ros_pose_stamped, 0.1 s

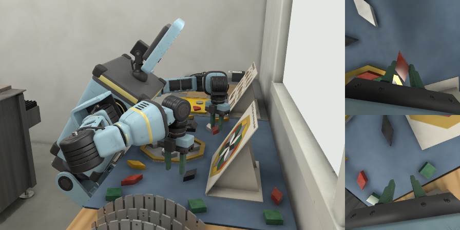R 365 -367 957, 0 0 -100, 94 -34 0, 41. L 471 120 928, 0 0 -100, 83 -56 0, 33. Base. Camera 534 -1294 1464, -18 93 -32, 98 19 1
right_pose: {position: {x: 0.3651, y: -0.3674, z: 0.9572}, orientation: {x: 0.820, y: 0.573, z: -0.001, w: 0.000}}
right_gripper: {position: 0.0414}
left_pose: {position: {x: 0.4707, y: 0.1204, z: 0.9281}, orientation: {x: 0.883, y: 0.469, z: 0.002, w: 0.001}}
left_gripper: {position: 0.0334}
base: {forward: 0.0000, left: 0.0000, turn_left: 0.000}

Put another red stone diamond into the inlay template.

right_pose: {position: {x: 0.3649, y: -0.3675, z: 0.9571}, orientation: {x: 0.820, y: 0.573, z: -0.001, w: 0.000}}
left_pose: {position: {x: 0.4486, y: 0.0812, z: 0.9291}, orientation: {x: 0.917, y: 0.398, z: 0.002, w: 0.001}}
left_gripper: {position: 0.0240}
